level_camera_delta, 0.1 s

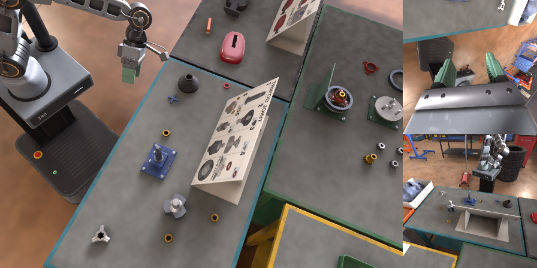R -156 841 611, -16 81 -56, -11 -58 -81, 62. Base. Camera 1150, 8 90 44, 100 -9 0

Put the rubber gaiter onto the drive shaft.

R511511496489487508500
